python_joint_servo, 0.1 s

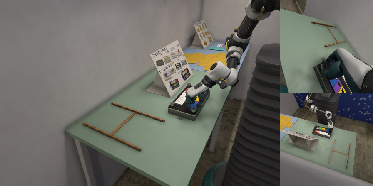R joints -45 18 123 -24 -62 75, 190 -365 67, 1 -1 -100, 63 -78 1, 9, tips 15 30 125, 16 62 126, 7 44 70, -10 42 63, -22 41 57. Torso joints 454. Base. Camera 963 -96 599, -69 -54 -48, -60 80 -4
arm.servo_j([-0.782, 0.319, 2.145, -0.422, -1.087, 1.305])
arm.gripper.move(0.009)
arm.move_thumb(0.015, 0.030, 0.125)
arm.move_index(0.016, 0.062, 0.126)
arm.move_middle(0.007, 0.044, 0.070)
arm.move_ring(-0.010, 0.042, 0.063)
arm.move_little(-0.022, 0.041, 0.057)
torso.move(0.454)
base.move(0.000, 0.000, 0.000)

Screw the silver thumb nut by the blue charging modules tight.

arm.servo_j([-0.779, 0.317, 2.146, -0.421, -1.088, 1.303])
arm.gripper.move(0.011)
arm.move_thumb(0.016, 0.027, 0.125)
arm.move_index(0.015, 0.065, 0.126)
